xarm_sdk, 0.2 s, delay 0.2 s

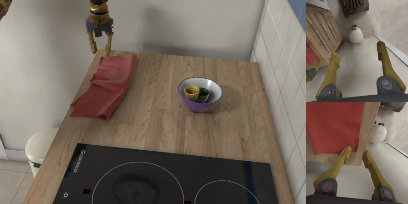R 572 -411 43, 0 4 -100, 8 100 4, 32. L 428 -40 248, 0 1 -100, 0 100 1, 100. Camera -428 -702 640, 77 7 -63, 11 -99 3
right.set_servo_cartesian([571.7, -410.6, 42.5, 177.5, 0.0, 175.1])
right.set_gripper_position(275)
left.set_servo_cartesian([427.9, -40.1, 247.6, 179.7, 0.0, 180.0])
left.set_gripper_position(850)

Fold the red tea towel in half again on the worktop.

right.set_servo_cartesian([573.7, -408.5, 21.5, 179.3, -0.1, 178.1])
left.set_servo_cartesian([428.0, -40.1, 247.6, 179.7, 0.0, 180.0])
